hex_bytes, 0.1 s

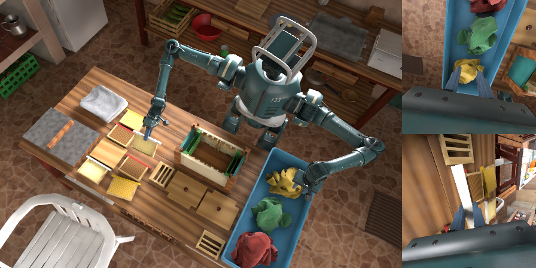R -210 1413 744, -30 75 -59, -31 -66 -68, 17. L 521 1245 417, 0 100 0, -87 0 49, 36. Base. Camera 1548, 5 88 48, 100 -6 0

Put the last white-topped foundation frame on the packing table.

7FD7B787C7F680782DFFF800800800800800800ACE800800800
